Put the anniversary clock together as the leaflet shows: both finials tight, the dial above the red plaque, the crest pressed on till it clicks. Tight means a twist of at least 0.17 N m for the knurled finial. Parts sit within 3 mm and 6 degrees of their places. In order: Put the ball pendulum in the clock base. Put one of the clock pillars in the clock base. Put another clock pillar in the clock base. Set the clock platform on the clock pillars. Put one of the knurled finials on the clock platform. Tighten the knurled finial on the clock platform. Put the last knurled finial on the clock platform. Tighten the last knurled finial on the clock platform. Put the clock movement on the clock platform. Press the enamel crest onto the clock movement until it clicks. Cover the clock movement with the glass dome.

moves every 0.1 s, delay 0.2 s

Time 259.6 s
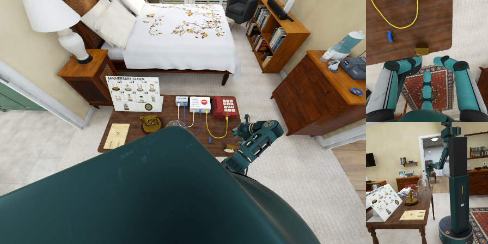C560 R583675323505600501573496432033t500475653i522512653m478512652e542630269 E564560

R498499502500501502500
hold
R500500500
hold
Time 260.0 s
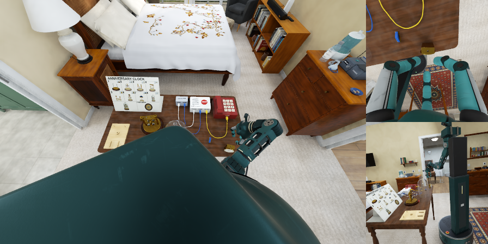C560 R580674324500600500571500430033t500475653i522512653m478512652e543630270 E564560

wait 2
R500506500t500497500i502501500m498501500
R500512501t500491500i507504500m493504500
R500512500t500486500i512507500m488507500
R500508500t500483500i515509500m485509500
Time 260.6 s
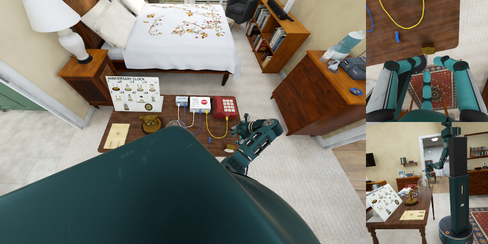C560 R580675324500600500571500430034t500475653i522513653m478513652e543630270 E564560

R500505500t500483500i516509500m484509500
R500503500t500486500i514508500m486508500
Ri509505500m491505500
R500500500
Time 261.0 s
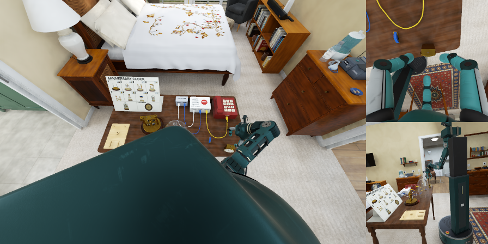C560 R580679324500600500571500430069t500456653i536521653m464521653e542630270 E564560

hold
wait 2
R500505500e500505500
R500513500e500514500
R500522500e500521500
